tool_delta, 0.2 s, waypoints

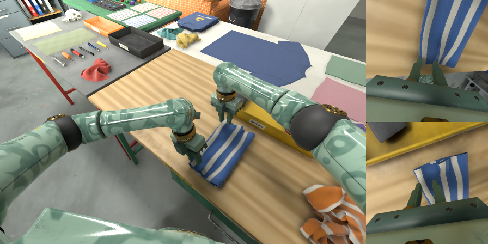R 177 512 408, 16 98 -13, 69 -21 -69, 26. L 41 514 238, 27 94 -21, 71 -34 -61, 26. Base. Head 10 52. Camera 1406, 0 79 62, 100 0 0

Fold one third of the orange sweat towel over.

R501500501498500500500 L500501499499500500500 B500500501
